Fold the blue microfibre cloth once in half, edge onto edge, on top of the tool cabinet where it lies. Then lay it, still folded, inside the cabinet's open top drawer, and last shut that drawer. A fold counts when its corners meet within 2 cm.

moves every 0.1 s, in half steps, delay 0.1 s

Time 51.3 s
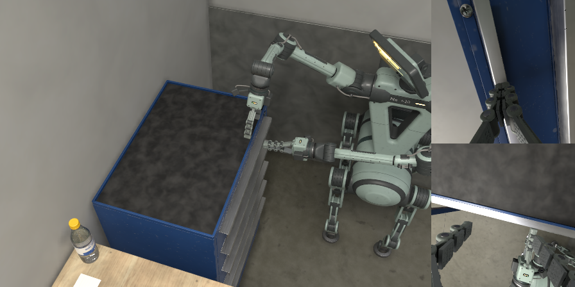C549 R517805533488599488532515594105e549780614 L534854553407517532517598494000e669825506

hold
hold
L510500497500500500513
L526498493500500500523
L549494482
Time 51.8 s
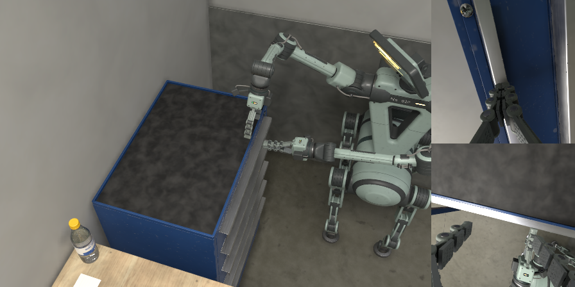C549 R517805533488599488532515594105e549780614 L534854553407517532516598494000e669825505

L569490477500500500540
L574488474500500500540
L569488475500502500540
L564488477500502500540
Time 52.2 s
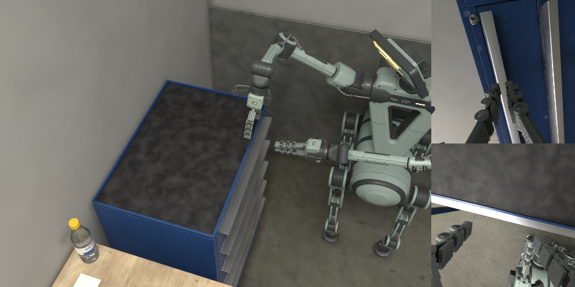C549 R517805533488599488532515594105e549780614 L548852549407517532516598494018e681819498

L559488480500502500538
L544490485
L527494491500500500500
L512498496
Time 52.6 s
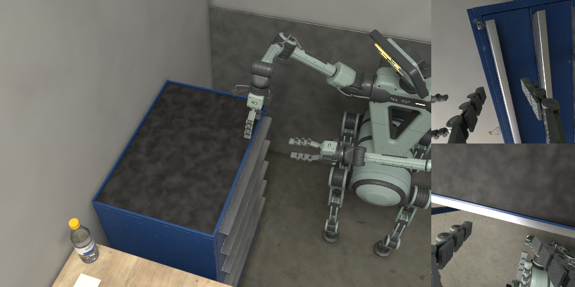C549 R517805533488599488532515594105e549780614 L560850544407517533516599494069e693816492

hold
hold
hold
hold
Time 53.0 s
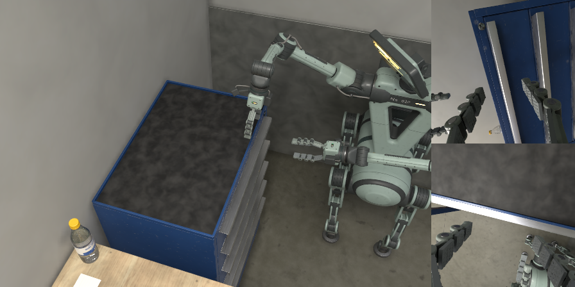C549 R517805533488599488532515594105e549780614 L562850544407517532516598494069e694816491

hold
hold
hold
hold
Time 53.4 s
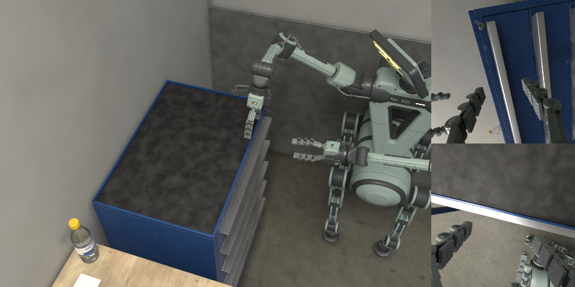C549 R517805533488599488532515594105e549780614 L562850544407517532516598494069e694816491

hold
hold
hold
hold
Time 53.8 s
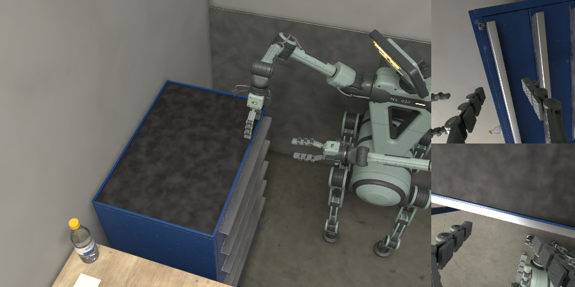C549 R517805533488599488532515594105e549780614 L562850544407517532516598494069e694816491

done
